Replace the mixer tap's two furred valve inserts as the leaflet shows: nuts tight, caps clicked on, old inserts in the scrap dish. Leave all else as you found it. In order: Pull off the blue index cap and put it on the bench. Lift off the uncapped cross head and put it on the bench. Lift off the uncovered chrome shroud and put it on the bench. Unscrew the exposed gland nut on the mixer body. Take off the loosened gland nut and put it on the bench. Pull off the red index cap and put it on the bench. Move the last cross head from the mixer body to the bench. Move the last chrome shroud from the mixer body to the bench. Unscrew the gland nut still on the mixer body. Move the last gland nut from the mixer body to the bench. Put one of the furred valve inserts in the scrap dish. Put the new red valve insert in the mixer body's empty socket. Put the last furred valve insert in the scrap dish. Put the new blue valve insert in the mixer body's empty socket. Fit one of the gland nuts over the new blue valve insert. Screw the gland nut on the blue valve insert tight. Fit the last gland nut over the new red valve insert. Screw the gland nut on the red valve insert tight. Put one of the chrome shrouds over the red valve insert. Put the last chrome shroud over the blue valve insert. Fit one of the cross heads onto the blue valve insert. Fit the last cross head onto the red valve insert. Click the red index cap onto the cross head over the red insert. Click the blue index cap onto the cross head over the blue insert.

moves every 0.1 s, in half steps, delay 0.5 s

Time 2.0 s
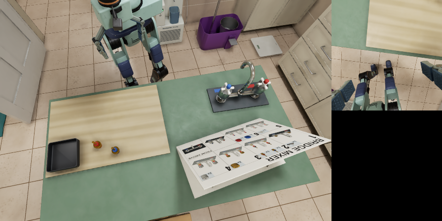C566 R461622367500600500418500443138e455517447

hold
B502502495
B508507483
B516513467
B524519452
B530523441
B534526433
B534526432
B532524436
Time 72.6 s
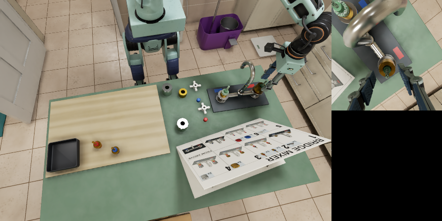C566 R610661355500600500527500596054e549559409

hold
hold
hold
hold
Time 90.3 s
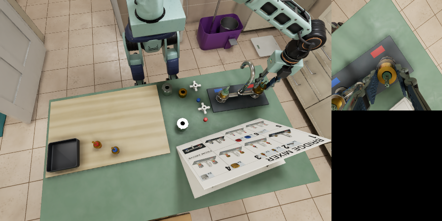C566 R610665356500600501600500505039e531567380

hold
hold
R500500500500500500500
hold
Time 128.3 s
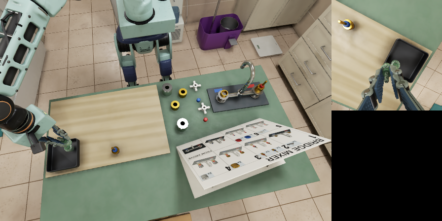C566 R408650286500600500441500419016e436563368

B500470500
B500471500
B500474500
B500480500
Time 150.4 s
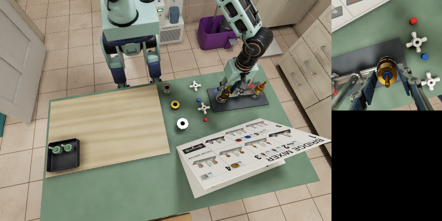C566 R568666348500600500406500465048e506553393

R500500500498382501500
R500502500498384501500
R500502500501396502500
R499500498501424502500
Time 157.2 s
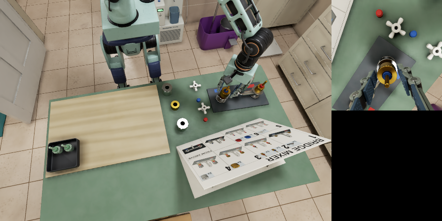C566 R569666348500600500405500530048e509553397

R500500500500380500500
R499500498499382503500
R500500500499384503500
R500500500500384500500
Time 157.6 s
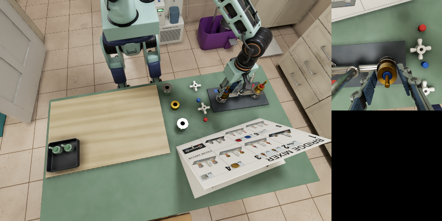C566 R569666348500600500416500446048e505553391

R500500500500382500500
R498502501500384500500
R500502500500384500500
R499500498500388500500
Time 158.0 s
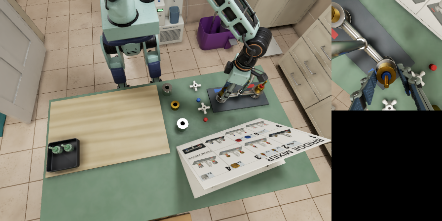C566 R569666348500600500490500401048e501554385

R500500500500400500500
R500500500500426500479
R500500500500462500500
hold
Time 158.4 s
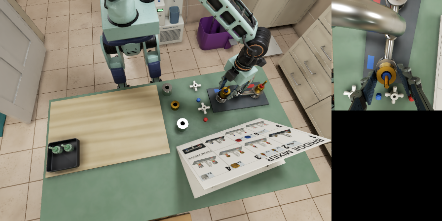C566 R568666348500600500571500429048e496556380

hold
hold
hold
R501500502500506500500
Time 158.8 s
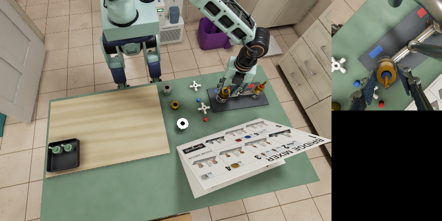C566 R568666348500600500598500478042e494558376

R501500502500516500500
R501500502500524500500
R501500502500528500500
R503500501500528500500
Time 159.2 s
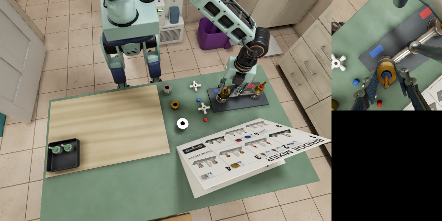C566 R568666348500600500598500478039e494558376

R503500501500528500500
R503500501500544500500
R503500501500578500500
R503500501500606500500
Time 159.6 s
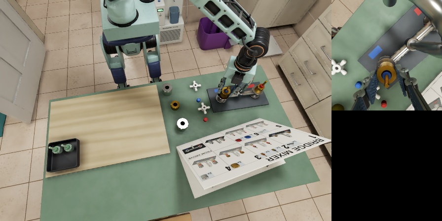C566 R568666348500600500593500463039e494557377

R503500501500616500500
R503500501500618500500
R504500500502618499500
R503500498502606499500
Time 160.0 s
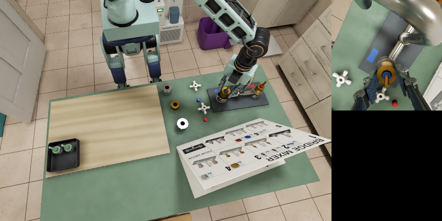C566 R568666348500600500572500431039e496556380

R503500498500576500500
R503500498499552498500
R503500498499542498500
R503500498499540498500
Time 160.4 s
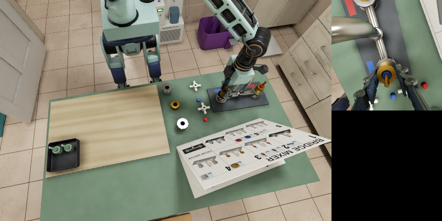C566 R568666348500600500494500400039e500554385

R503500498500540500500
R503500498500552500500
R502500496499582498500
R502500496499606498500
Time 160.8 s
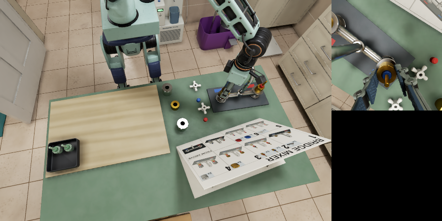C566 R568666348500600500450500413039e503553388

R502500496499618498500
R502500496499620498500
R502500496499618498500
R501500497499620498500
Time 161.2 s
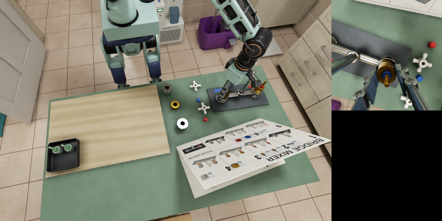C566 R568666348499600500418500443039e505553391

R501500497497618499500
R501500497498616501500
R501500497500616500500
R499500498500612500500
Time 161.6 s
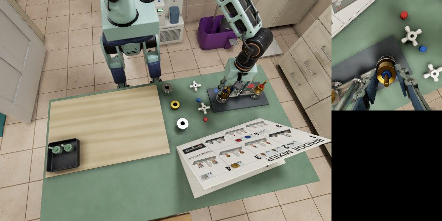C566 R568666348500600501404500528039e509553397

R499500498498600501500
R500500500498574501500
R500500500500540500500
hold
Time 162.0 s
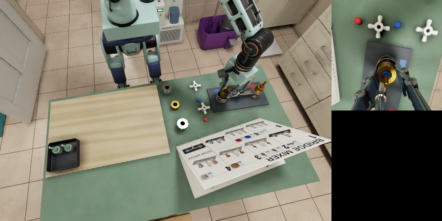C566 R569666348500600501461500592039e513554402

hold
R500500500500500500514
R500500500500500500509
hold
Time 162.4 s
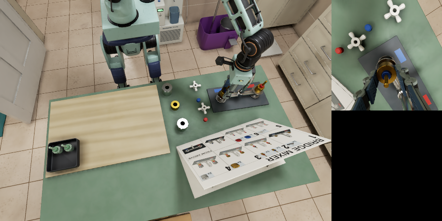C566 R569666348500600500516500599039e516555406

hold
R500500500500498500500
R500500500500470500500
R500500500498436501500
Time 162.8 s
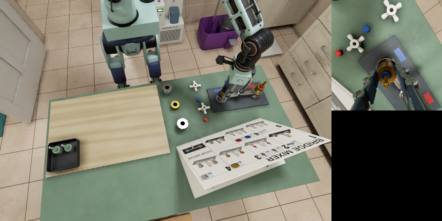C566 R569666348500600500516500599048e516556406

R499500498498408501500
R498500501500390500500
R500500500500384500500
R500500500500384500500
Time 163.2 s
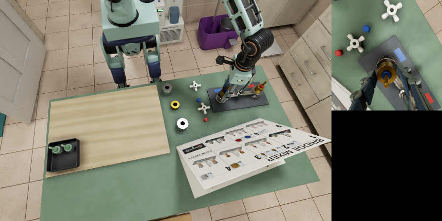C566 R569666348500600500507500600048e516555405

R500500500500382500500
R499498498500382500500
R499498498500382500500
R500500500500382500500
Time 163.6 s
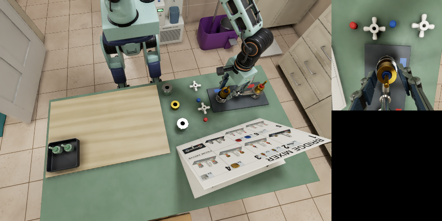C566 R568666348500600500435500576048e512554401

R500502500500382500500
R500500500500382500500
R500500500498382501500
R500500500498382501500
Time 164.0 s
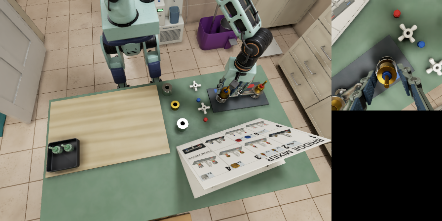C566 R568666348500600500400500498048e507553395

R500500500501382502500
R499500498501384502500
R499502498500382500500
R500502500500382500500
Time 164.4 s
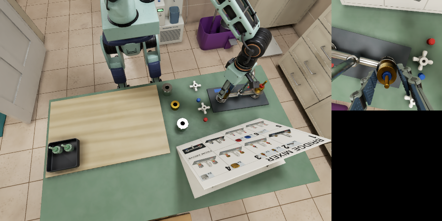C566 R568666348500600500439500421048e503553389

R500500500500384500500
R500500500500384500500
R498500501500396500500
R500500500500410500479
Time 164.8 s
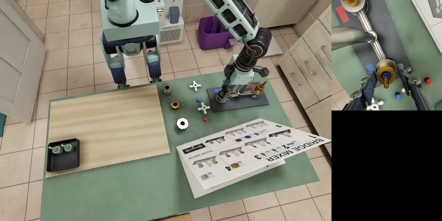C566 R568666348500600500524500403048e499555383

R500500500500442500500
hold
hold
hold
